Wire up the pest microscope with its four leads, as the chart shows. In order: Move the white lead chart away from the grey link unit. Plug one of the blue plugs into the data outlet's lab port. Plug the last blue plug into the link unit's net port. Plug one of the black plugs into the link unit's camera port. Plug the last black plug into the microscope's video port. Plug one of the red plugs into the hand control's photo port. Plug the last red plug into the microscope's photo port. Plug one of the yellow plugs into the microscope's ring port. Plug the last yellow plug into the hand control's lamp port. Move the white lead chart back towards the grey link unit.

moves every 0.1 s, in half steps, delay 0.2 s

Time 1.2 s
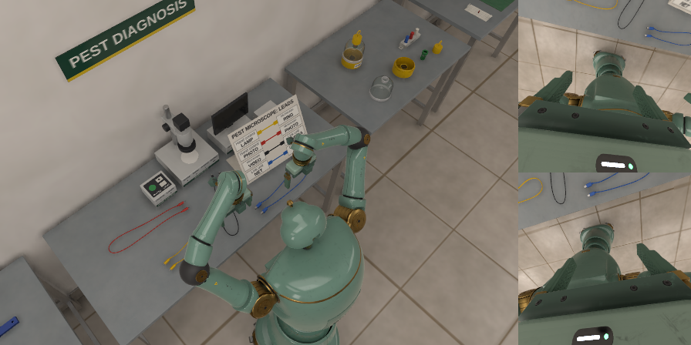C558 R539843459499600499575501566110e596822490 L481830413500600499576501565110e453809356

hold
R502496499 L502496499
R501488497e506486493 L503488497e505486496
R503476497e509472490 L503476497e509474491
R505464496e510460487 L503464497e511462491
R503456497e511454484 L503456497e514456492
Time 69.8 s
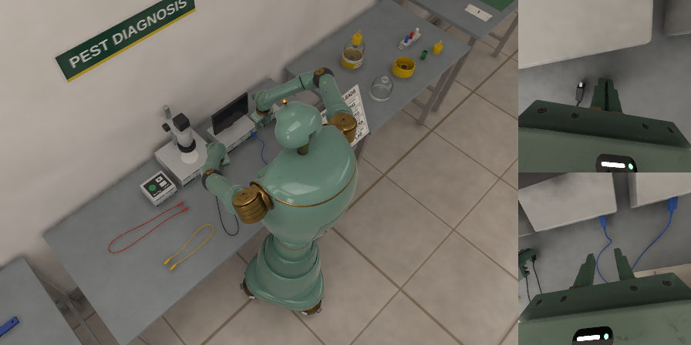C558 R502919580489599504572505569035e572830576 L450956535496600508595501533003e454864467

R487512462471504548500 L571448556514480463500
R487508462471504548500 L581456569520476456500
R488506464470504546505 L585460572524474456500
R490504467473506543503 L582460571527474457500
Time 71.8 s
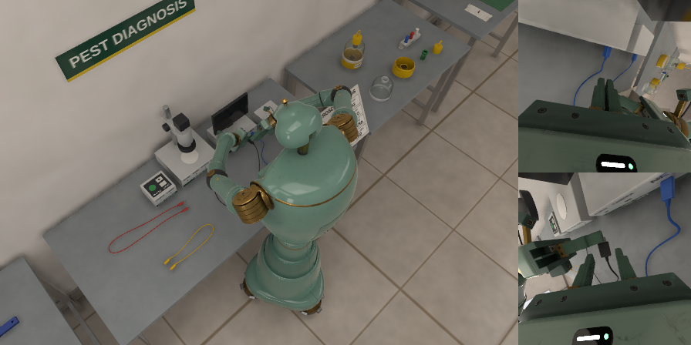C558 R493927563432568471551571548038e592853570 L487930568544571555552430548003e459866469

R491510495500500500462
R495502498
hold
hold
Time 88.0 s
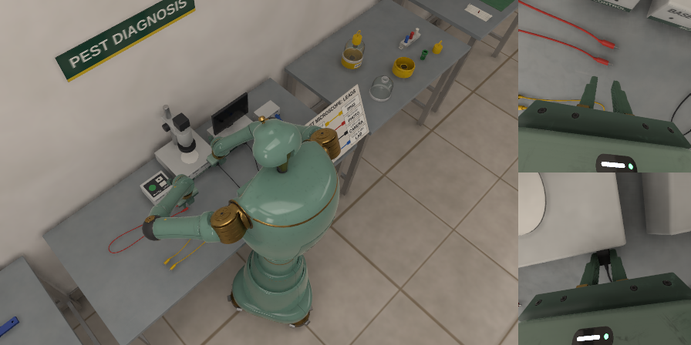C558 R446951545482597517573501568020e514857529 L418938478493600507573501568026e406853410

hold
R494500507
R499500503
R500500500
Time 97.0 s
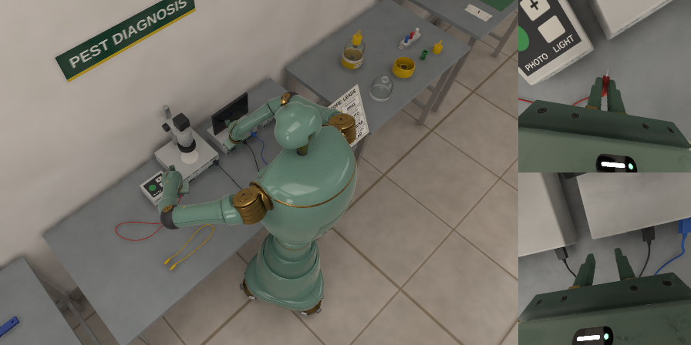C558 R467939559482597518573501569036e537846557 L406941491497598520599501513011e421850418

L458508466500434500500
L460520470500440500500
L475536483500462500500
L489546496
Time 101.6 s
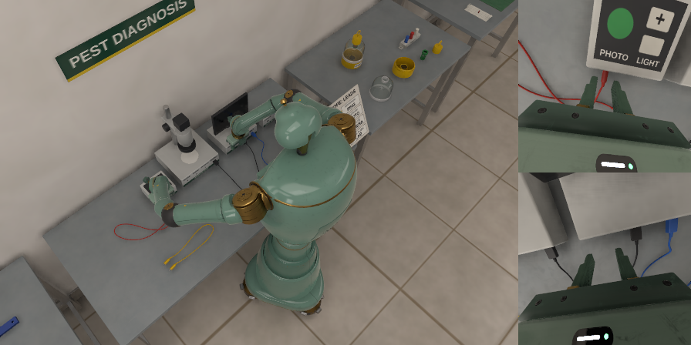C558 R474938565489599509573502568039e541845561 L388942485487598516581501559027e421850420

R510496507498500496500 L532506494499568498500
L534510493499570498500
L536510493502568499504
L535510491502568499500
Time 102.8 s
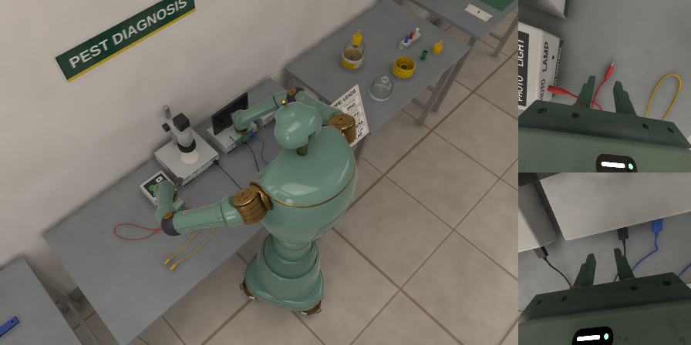C558 R477937567492599507573501568034e543845562 L409946479514598515568501427034e423854415

L505502498500508500500
hold
hold
hold
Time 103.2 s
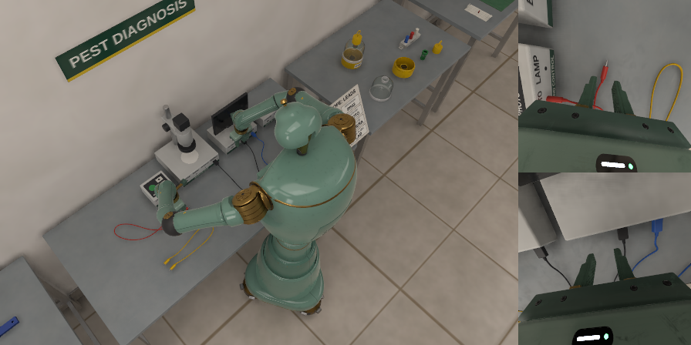C558 R477937567492599507573501568034e543845562 L410947479515598513561501421029e423854415

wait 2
L503518503500502500500
L508538507500504500500
L510546509
L510544507
L506532504
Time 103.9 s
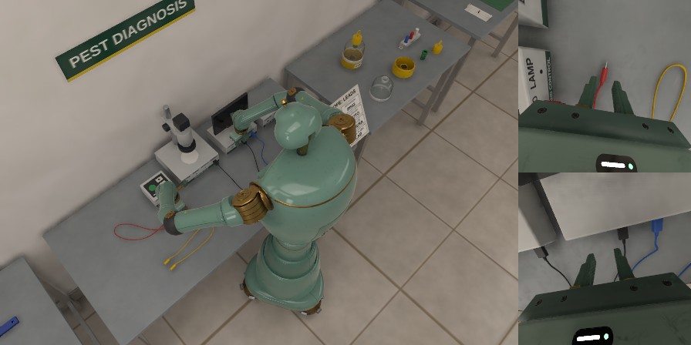C558 R477937567492599507573501568034e543845562 L411952480516598513560501420029e425858419

L503516503501500502471
L501506502
hold
hold
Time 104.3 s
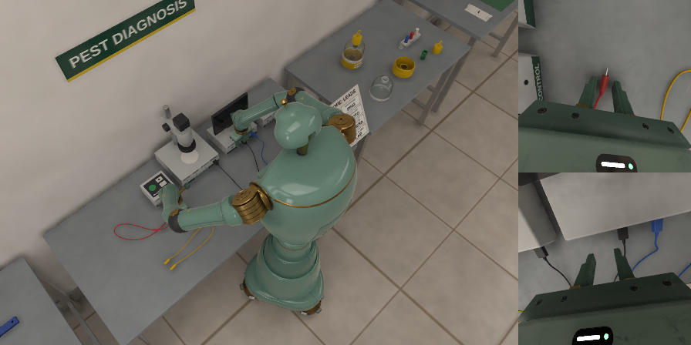C558 R477937567492599507573501568034e543845562 L412958481516598513560501420011e427861421

L500496500
L500476500
L503456503500496500500
L517448523500478500500
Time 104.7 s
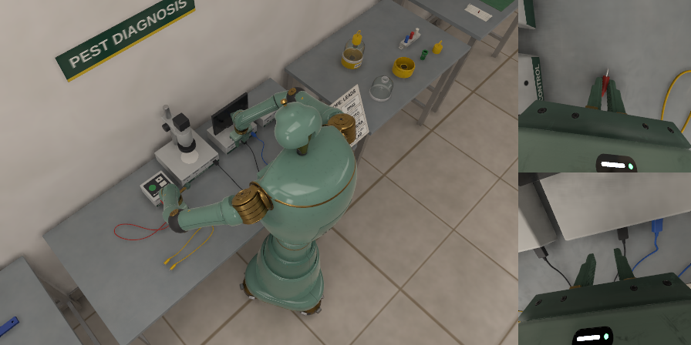C558 R477937567492599507573501568034e543845562 L412958481515598513560501420011e427861421

L531454545499458498500e486472504
L541466558499444498500
L546480565500436500500
L548488564500434500500
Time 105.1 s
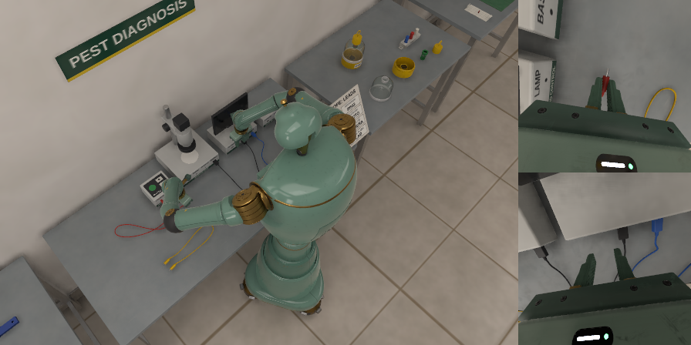C558 R477937567492599507573501568034e543845562 L417947489511598517580501439011e423855420

L547488566502434499500
L547488566502434499500
L547488566499432498500
L545488567499432498500
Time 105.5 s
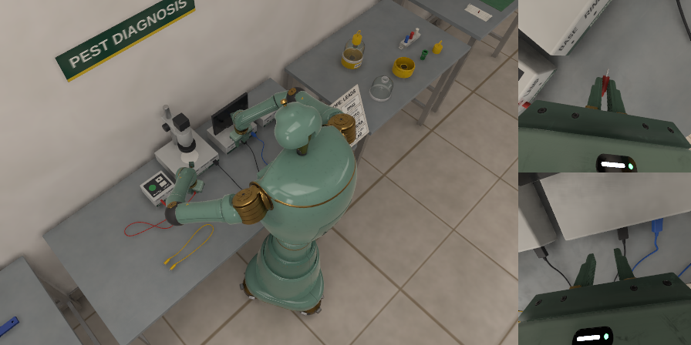C558 R477937567492599507573501568034e543845562 L427945503502598520599501484011e425856429

L545486567500432500500
L546488565500432500500
L546490563500434500500e536506571
L542502560500436500500
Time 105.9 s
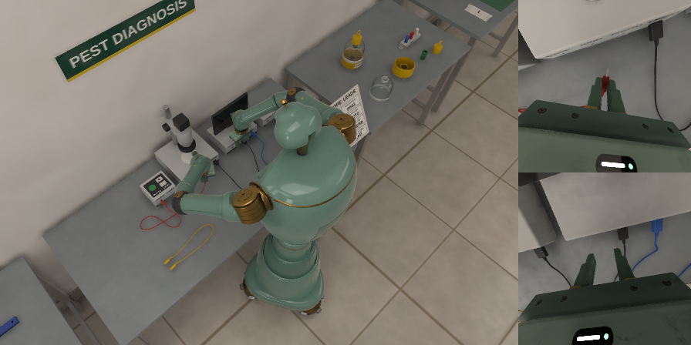C558 R477937567492599507573501568034e543845562 L436943516494598519596501528011e429858439

L537514554501444502500
L523532536501464502500
L505540515
L498532501502498499500
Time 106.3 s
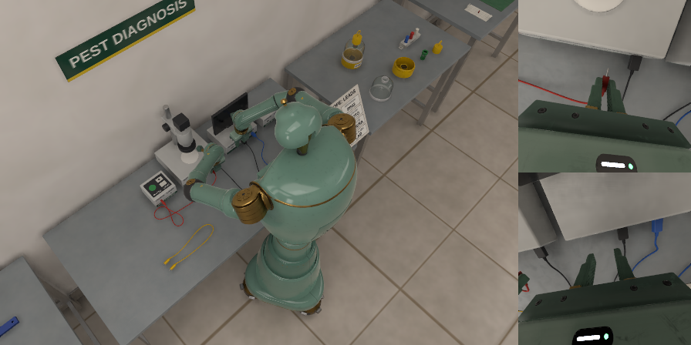C558 R477937567492599507573501568034e543845562 L444944529486598514575501566011e438861454

L499518498
L499508498
hold
hold
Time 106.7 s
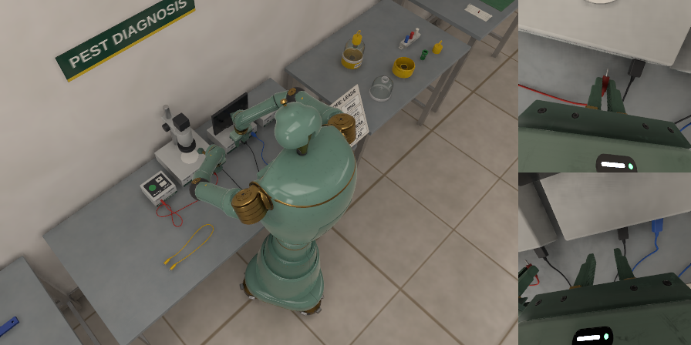C558 R477937567492599507573501568034e543845562 L444950530486598514573501568011e443864457

hold
L487500499
L474500505
L473500508
L481500511
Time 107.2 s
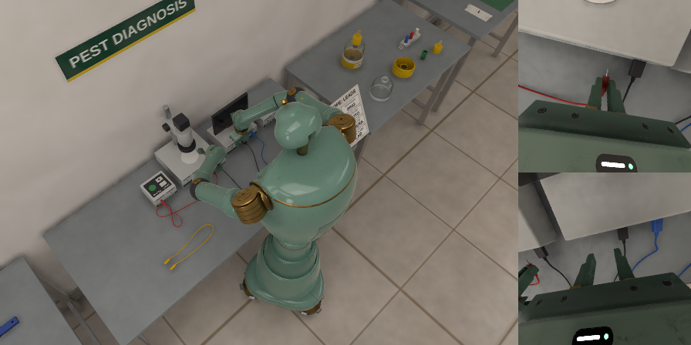C558 R477937567492599507573501568034e543845562 L443951530486598514573501568011e444864457

L485500511
L486498513
L485498515
L483500516
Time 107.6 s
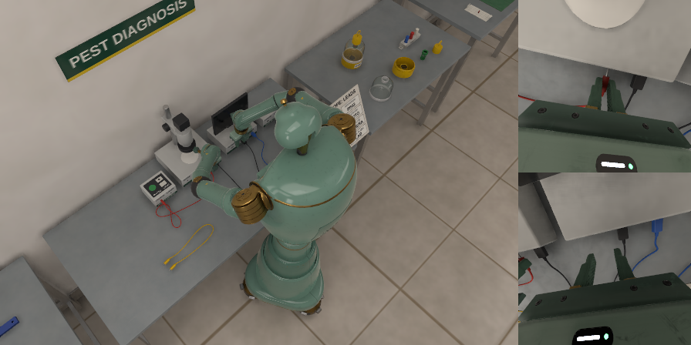C558 R477937567492599507573501568034e543845562 L438951532486598514573501568011e446864460

L485500515
L484500514
R498502501
hold
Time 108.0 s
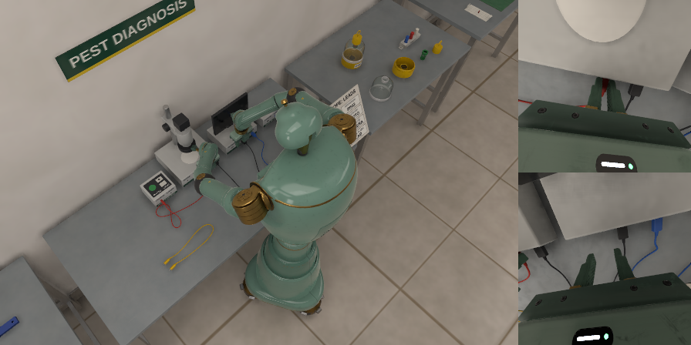C558 R477937566492599507573501568034e543845562 L436951535487598514574500568011e449863463

hold
hold
L494498505
L496498502
L499498498
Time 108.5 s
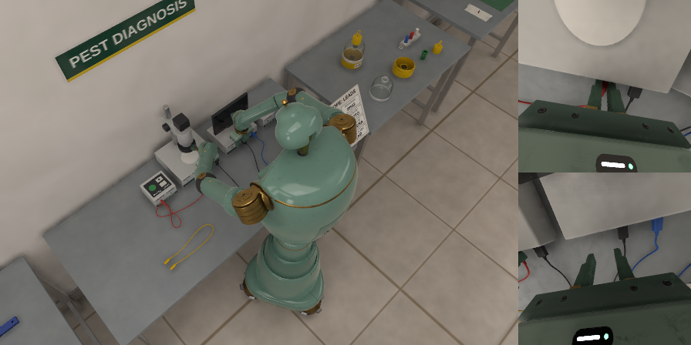C558 R477937566492599507573501568034e543845562 L436951535487598514574500568011e449863463

L501498497
hold
hold
L501498497500500500516
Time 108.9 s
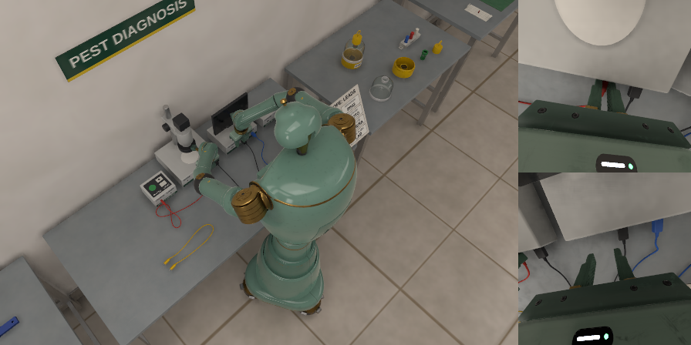C558 R477937567492599507573501568034e543845562 L436951535486598514574500568011e448863462

hold
hold
hold
L502496499
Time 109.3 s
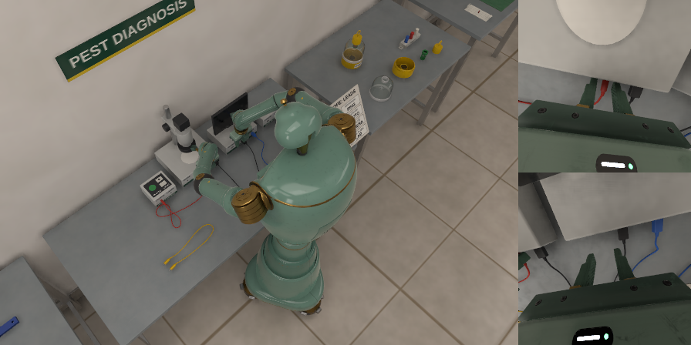C558 R477937567492599507573501568034e543845562 L436951534486598514573500568027e447863462

L505474496
L507452486500498500500e457476478
L497444460500488500500
L487452431498476501500
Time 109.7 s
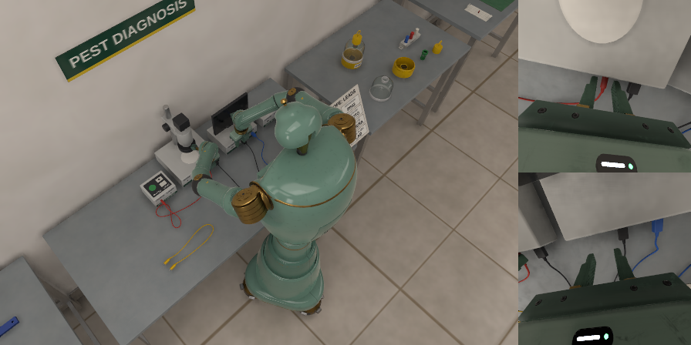C558 R477937567492599507573501568034e543845562 L437946533486598514573500568027e443861459

L475474410497466499500
L468496398499460498500
L463506394500456500500
L463508394500456500504
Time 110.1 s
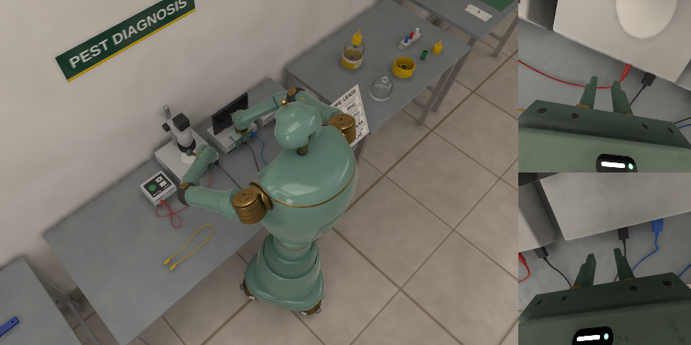C558 R477937567492599507573501568034e543845562 L433939519483598511559501581027e433858448

L463508394499456498500
L465508393497456499497
L463508394497456499500e482484425
L464508396499456498500e484480426
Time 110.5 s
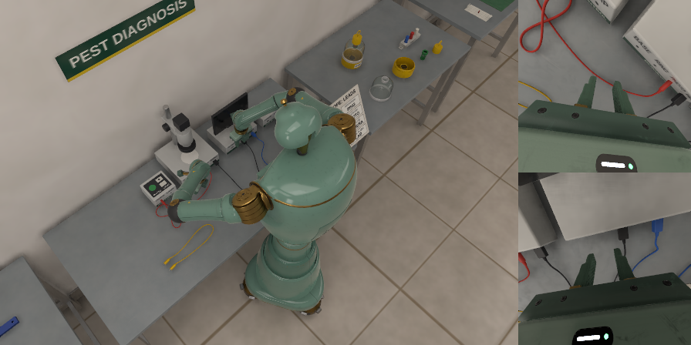C558 R477937567492599507573501568034e543845562 L425941496481598506530500595029e426857429

L465506397500458500500
L466508395498458501500
L466508395498458501500
L465508393500456500504
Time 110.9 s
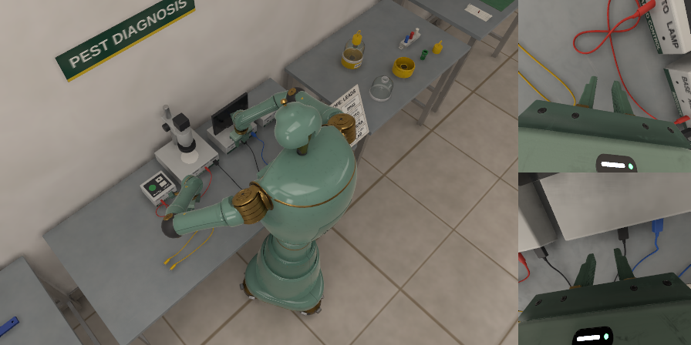C558 R477937567492599507573501568034e543845562 L417943471480598498494501600028e423853409

L466508395500456500500
L466508395499458498500
L465506397499458498497
L465506397500458500500
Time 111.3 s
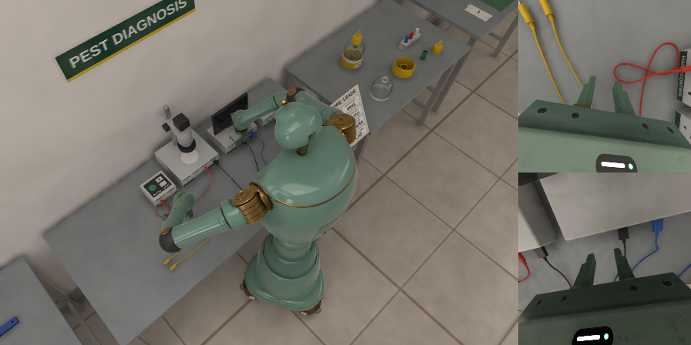C558 R477937567492599507573501568034e543845562 L410945448482598492462501593032e424848393

L467506397498458501500
L468506400498460501500
L473504420500466500500
L480504441500476500500
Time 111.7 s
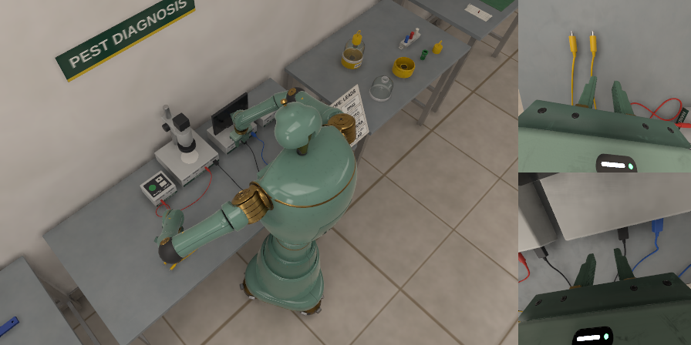C558 R477937567492599507573501568034e543845562 L403946426486598487435501576029e427843383

L488502464500486500500
L496500482500494500500
hold
L499500498500498500500
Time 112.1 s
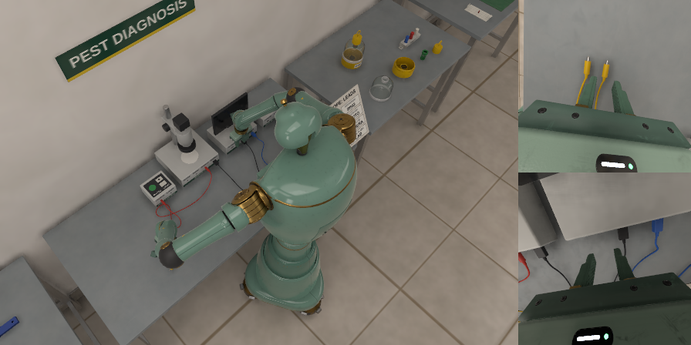C558 R477937567492599507573501568034e543845562 L400947417487598485426501568029e428841379

L500500500
hold
L500502500
L496518495498498501500
L490536493498496501500
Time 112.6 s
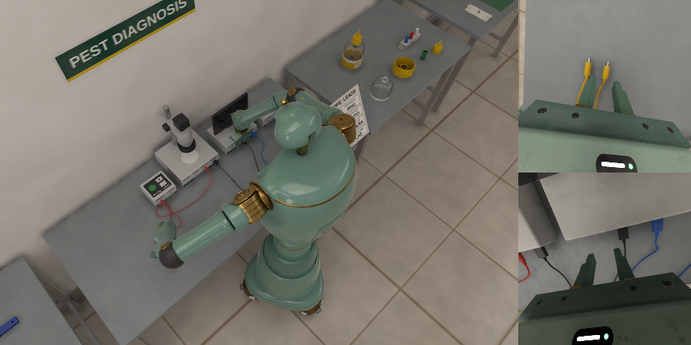C558 R477937567492599507573501568034e543845562 L399947417488598485426501567029e428841379

L490546493500496500500e496526526
L490544493500496500500
L493530494
L498518496500500500471
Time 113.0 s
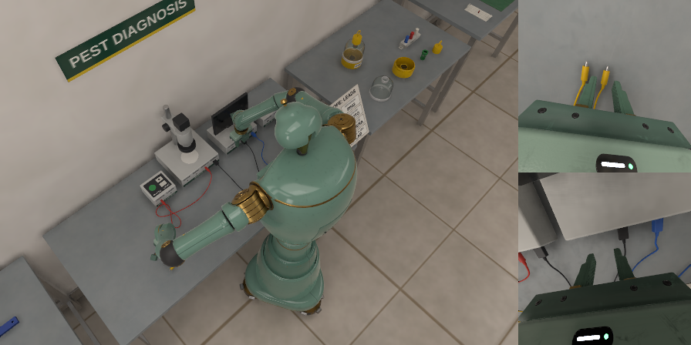C558 R477937567492599507573501568034e543845562 L398955415488598484424501565029e427846384

L501508497
hold
hold
L500496500
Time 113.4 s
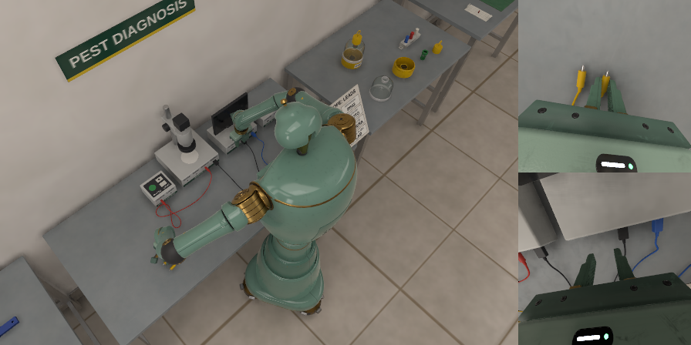C558 R477937567492599507573501568034e543845562 L397959415488598484424501564012e427848385

L500476500
L501454506500502500500
L511446530500514500500
L520448559500528500500
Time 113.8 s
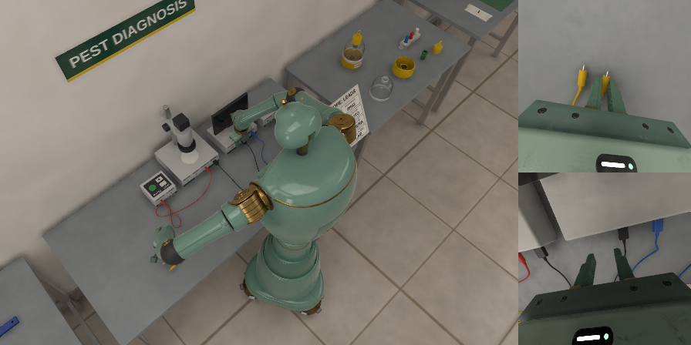C558 R477937567492599507573501568034e543845562 L397954415488598484424501565012e427845383

L528458582500540500500
L533472597500544500500
L537480602500546500500
L536482600500548500500
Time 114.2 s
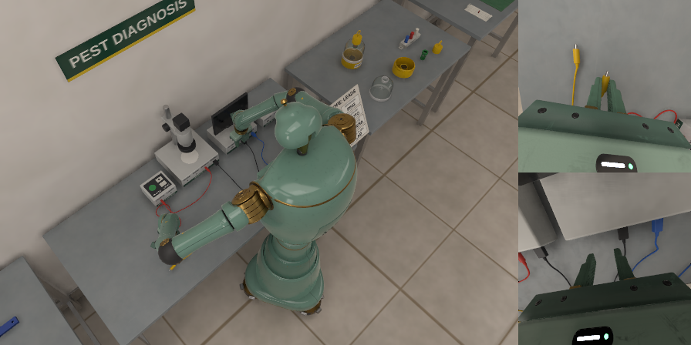C558 R477937567492599507573501568034e543845562 L402945431484598488444501583012e426843385

L538482599500548500500e487516550
L539484601500546500500e488516556
L537488602500546500500e492520561
L538490604502548499500e494522566
